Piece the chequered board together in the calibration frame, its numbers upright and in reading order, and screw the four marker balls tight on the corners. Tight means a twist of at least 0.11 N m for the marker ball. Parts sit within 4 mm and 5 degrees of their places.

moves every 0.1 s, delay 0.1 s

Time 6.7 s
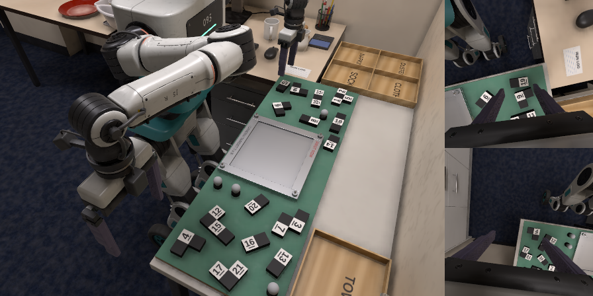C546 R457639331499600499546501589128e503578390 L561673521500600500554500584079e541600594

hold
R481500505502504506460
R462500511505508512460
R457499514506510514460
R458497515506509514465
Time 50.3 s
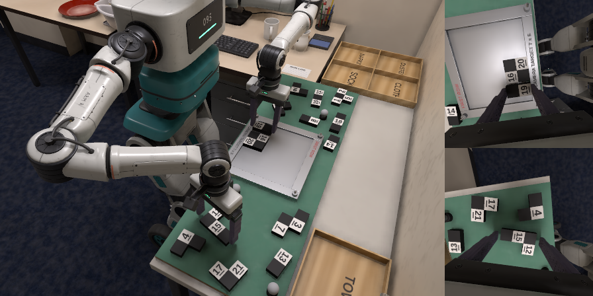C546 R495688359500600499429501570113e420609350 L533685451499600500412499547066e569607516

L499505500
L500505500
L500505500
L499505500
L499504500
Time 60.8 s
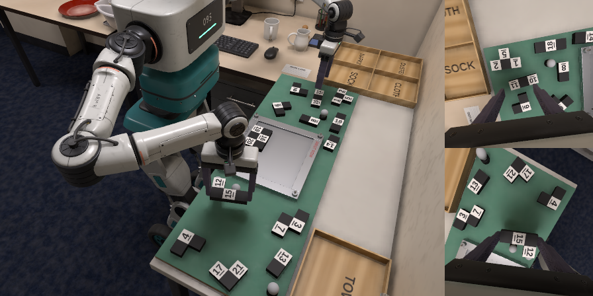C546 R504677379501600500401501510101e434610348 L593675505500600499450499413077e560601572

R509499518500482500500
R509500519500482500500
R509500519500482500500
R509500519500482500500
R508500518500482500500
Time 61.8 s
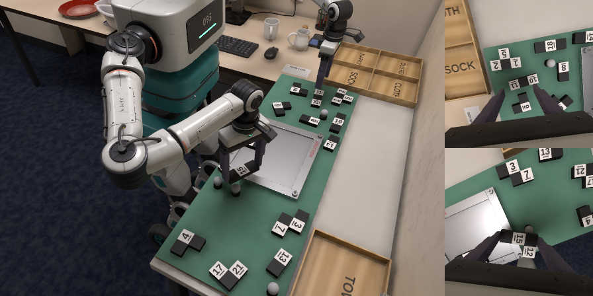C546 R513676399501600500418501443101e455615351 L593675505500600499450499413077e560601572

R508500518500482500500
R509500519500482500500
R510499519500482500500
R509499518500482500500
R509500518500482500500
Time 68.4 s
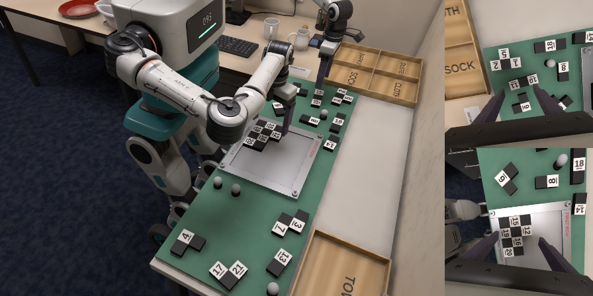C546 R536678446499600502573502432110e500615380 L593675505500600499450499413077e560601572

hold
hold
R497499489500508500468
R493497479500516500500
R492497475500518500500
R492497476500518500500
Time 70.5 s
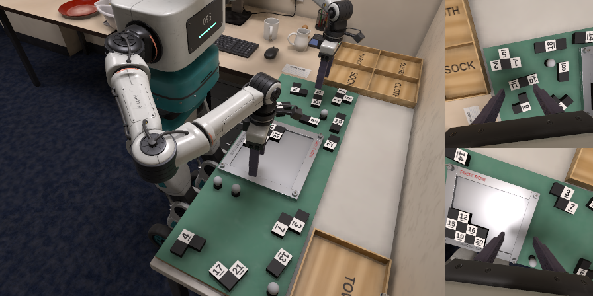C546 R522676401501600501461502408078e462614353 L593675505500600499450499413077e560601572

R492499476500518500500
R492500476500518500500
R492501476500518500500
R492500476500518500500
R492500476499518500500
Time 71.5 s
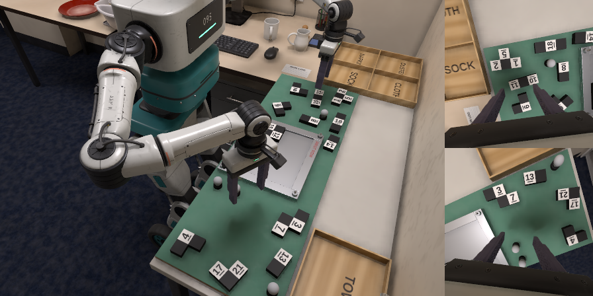C546 R513676374502600501411502455078e441611348 L593675505500600499450499413077e560601572

R492500476500518500500
R492500476499518500500
R492500476499518500500
R492500476500518500500
R492500476500518500500
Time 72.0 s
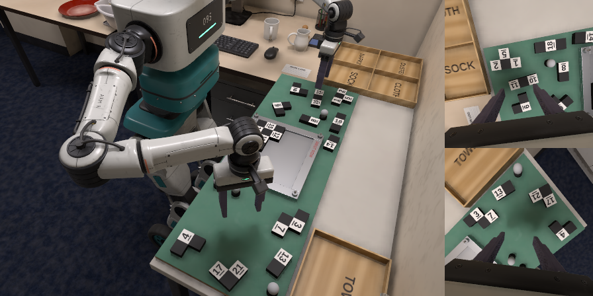C546 R510676362502600500401502485078e435610348 L593675505500600499450499413077e560601572

R493501476500518500500
R493501476500518500500
R492501476499518500500
R492501475499518500500
R492501475500518500500
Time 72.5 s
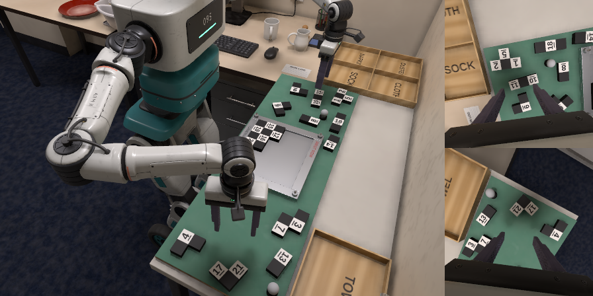C546 R506677347502600499403502523078e429609349 L593675505500600499450499413077e560601572

R492502476500518500500
R492502476500518500500
R492503476500518500500
R492505476499518500500
R492507478499517500500
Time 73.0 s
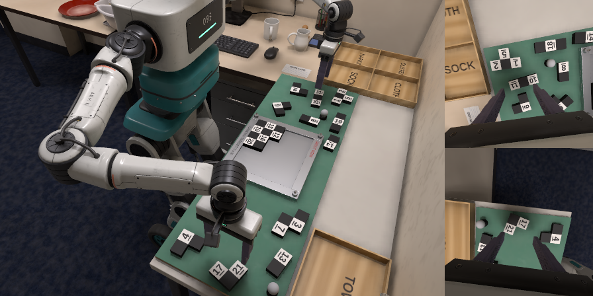C546 R501678333501600499417502556078e427608349 L593675505500600499450499413077e560601572

R494513483500512500500
R497519490500507500500
R499519496
R500514499
R500508500
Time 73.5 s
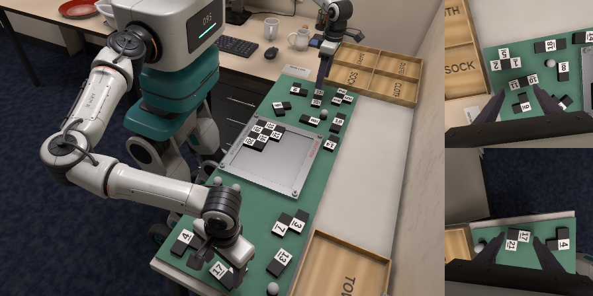C546 R499686327501600499427501568078e427610349 L593675505500600499450499413077e560601572

hold
hold
hold
L496497493500500500466
L491494485
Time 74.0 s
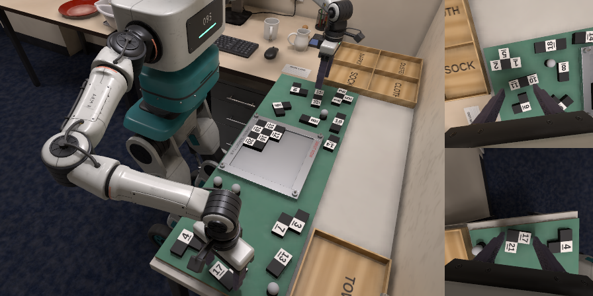C546 R499688327501600499427502568078e427611349 L593675505500600499451499413077e560601572

L486494476
L482495469
L481498466
L481501466
L480505466
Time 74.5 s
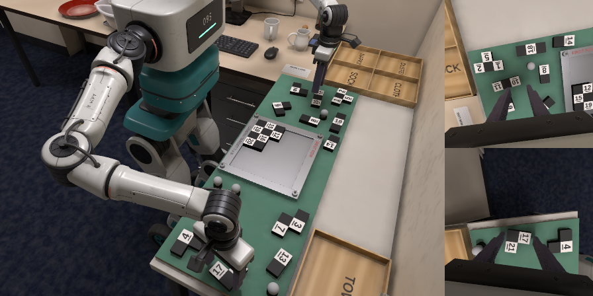C546 R499687327501600499427502568078e427611349 L584673489500600499450499413043e565600563

L480508467e510501472
L482514469e508503471
Re501497499 L485520471
L488523479
L493523487
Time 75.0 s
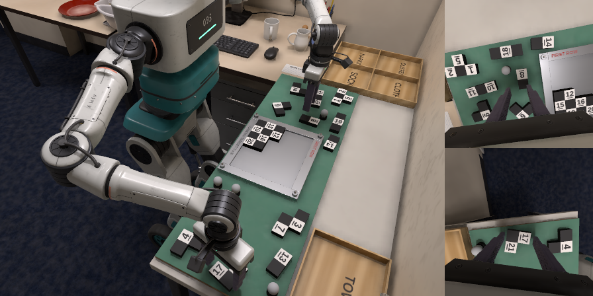C546 R500687327501600498427502568078e427610349 L574682471500600499450499413043e570603545

L497519494
L499513497
L500507499
hold
hold
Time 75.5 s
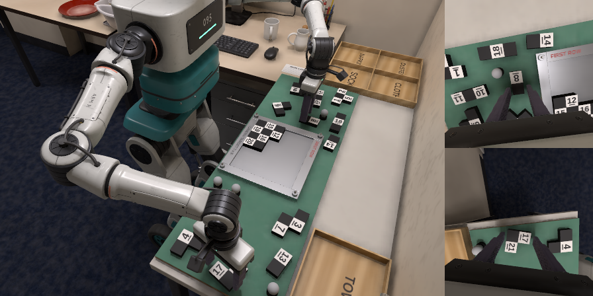C546 R499687327501600499427502568078e427610349 L573688470500600499450499413043e570607543

hold
L501501500
L502503501
L502505502
L501505501
L500504500
L500504500
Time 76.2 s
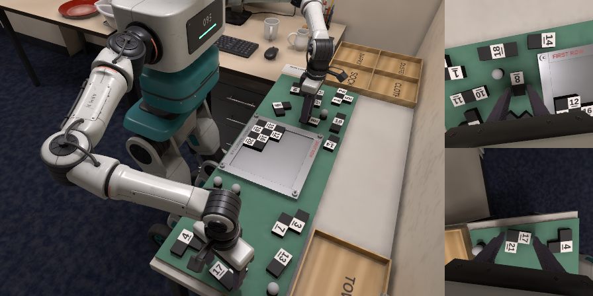C546 R499687327501600499427502568078e427610349 L574690470500600499450499413043e570608544

L500503500
hold
hold
L500500500500500499484
hold
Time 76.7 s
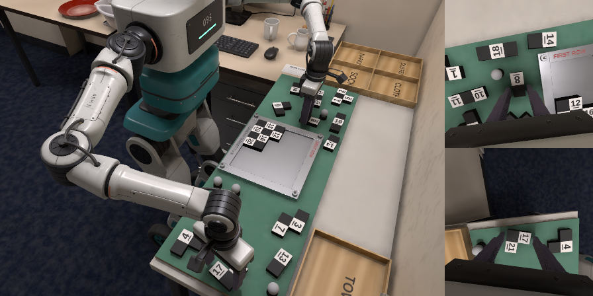C546 R499687327501600499427502568078e427610349 L574691470500600499450499413043e570608543

hold
hold
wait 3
L500500500500500500494
L500499500
L500492500
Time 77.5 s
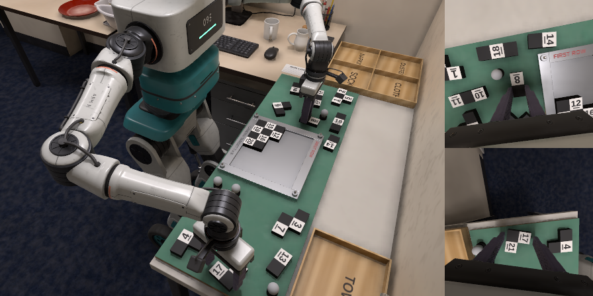C546 R499687327501600499427502568078e427610349 L574691470501600499450499413032e570608543

L500484500
L499479499500505501500
L499477497500511501500
L499485497501509500500
L499495498
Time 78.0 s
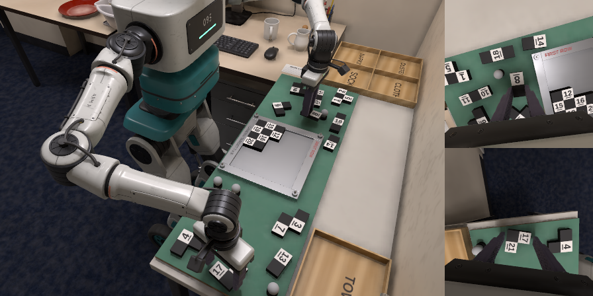C546 R499687327501600499427502568078e427610349 L574681469500600499441499419032e570604543

hold
hold
L499497498500508500500
L498494496500516500500
L498493494500519500500
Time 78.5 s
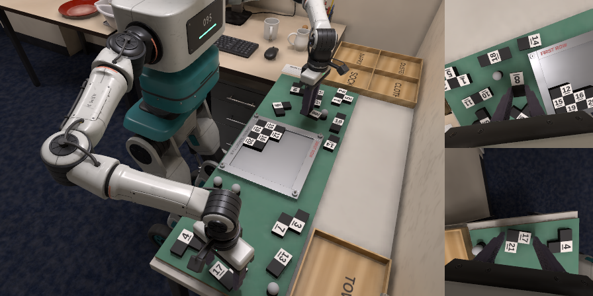C546 R499687327501600499427502568078e427610349 L573680468500600499434500424032e571603543

L498495494500519500500
L498497495500519500500
L498497495500519500500
L498498495500518500500
L497499495500518500500e501496495
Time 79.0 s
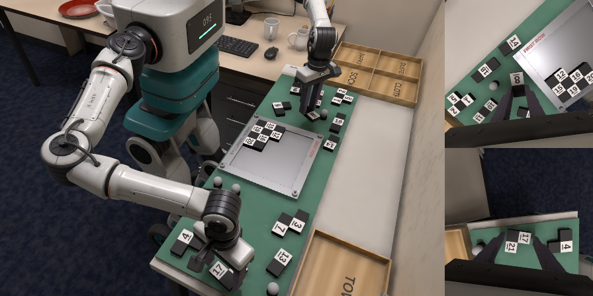C546 R499687327501600499427502568078e427610349 L572678465500600499412500453032e571602540

L497499494500519500500
L498499494499519500500
L498500495499518500500
L497501495500518500500
L497500494500519500500
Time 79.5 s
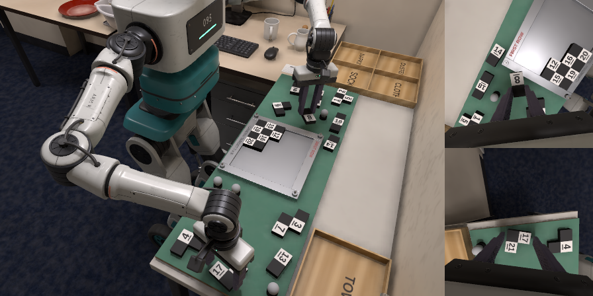C546 R499687327501600499427502568078e427610349 L571678462500600499400500491032e571602537

R500500500 L498500494500519500500
L498500495500519500500
L498500495500519500500
L498499494500518500500
L497500494500518500500
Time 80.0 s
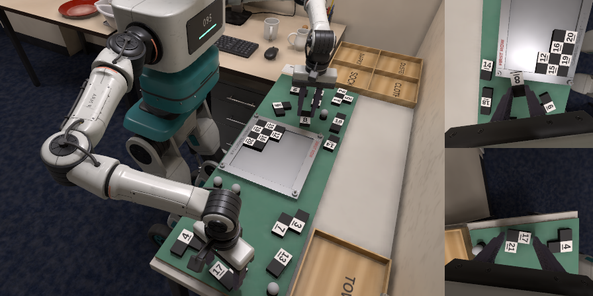C546 R499687327501600499427502568078e427610349 L570677459500600499403500524032e571602534

L497500495500519500500
L498500495500519500500
L498500495500518500500
L497500495500518500500
L498500494500519500500
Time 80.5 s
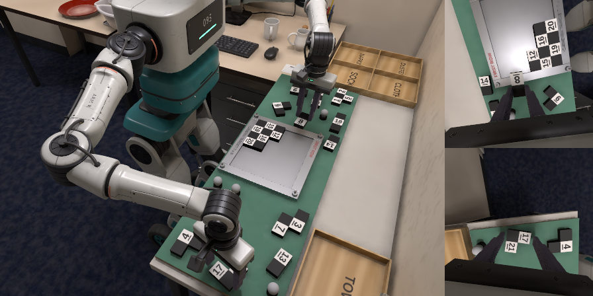C546 R499687327501600499427502568078e427610349 L568677456499600500420500560032e571602531

L498500494500519500500
L497500495500519500500
L497500495500518500500
L498500495500518500500
L498500495500519500500e500496494
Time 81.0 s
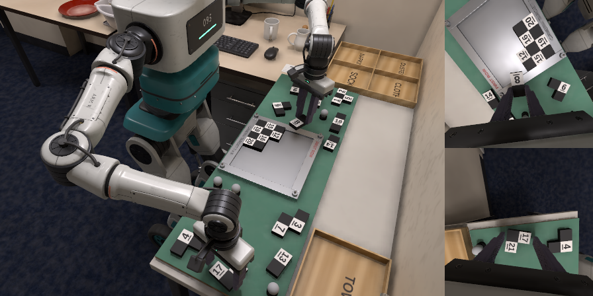C546 R499687327501600499427502568078e427610349 L567678453499600500446500584032e571602528

L498499494500519500500
L498499494500518500500
L498500495500518500500
L498500495500519500500
L497500494500519500500
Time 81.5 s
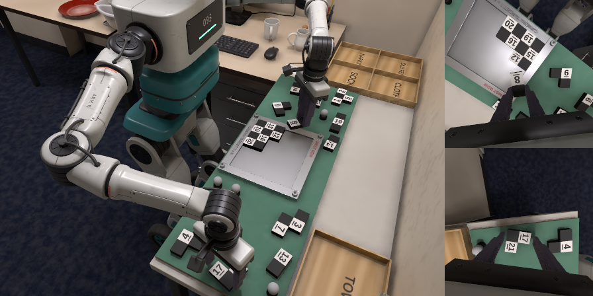C546 R499687327501600499427502568078e427610349 L566677450499600501476499597032e571601525

L497501494500519500500
L498501495500518500500
L498501495500518500500
L498501495500519500500
L498502495500519500500
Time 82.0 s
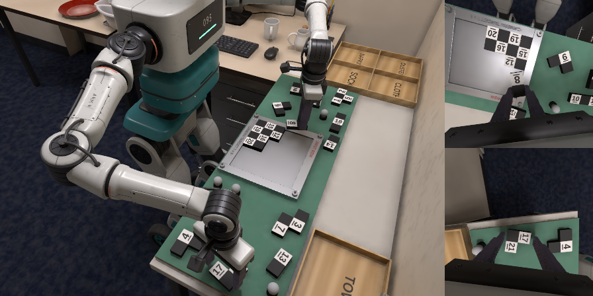C546 R499687327501600499427502568078e427610349 L564678447499600501513499599032e570602522

L498502495500518500500
L497503494500518500500
L498507495500515500500
L499512497499511500500
L500513499
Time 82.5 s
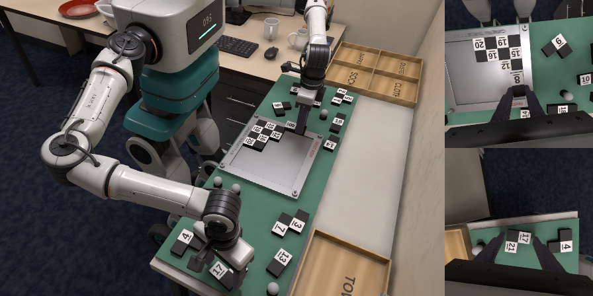C546 R499687327501600499427502568078e427610349 L563681444500600501545500589032e570604519

L500511500500501500500
L500506500
hold
hold
hold
L500502500500501500500
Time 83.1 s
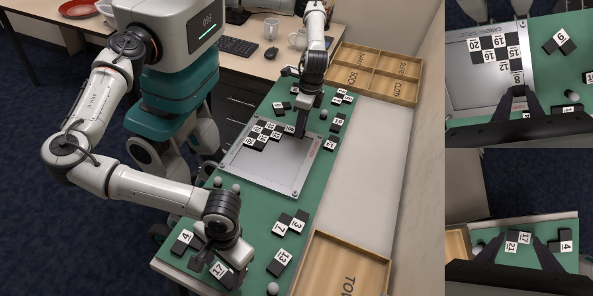C546 R499687327501600499427502568078e427610349 L563684444500600501546500589032e570606518

L500505500
L499506500
L499506500
L500505500
L500505500
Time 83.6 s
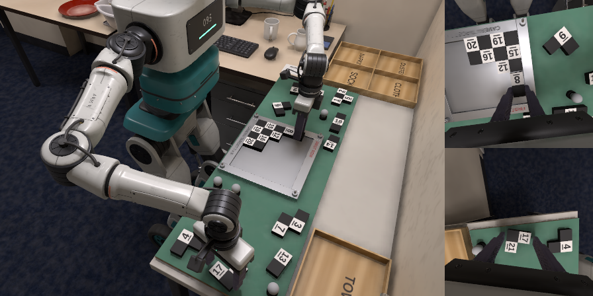C546 R499687327501600499427502568078e427610349 L563687444500600501547500588032e570607518

L499504501
L499502502
L499501502
hold
L500500501
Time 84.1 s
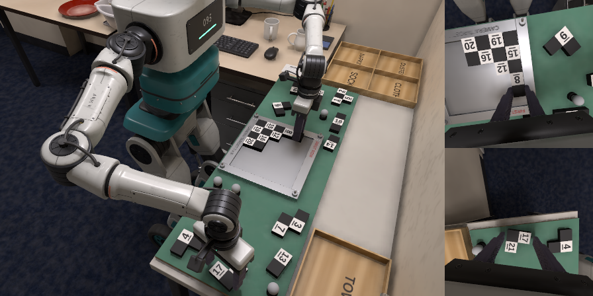C546 R499687327501600499427502568078e427610349 L562689445500600501547500588032e570608519

L500501501
hold
hold
L500501500500500500514
L500501500500500500509
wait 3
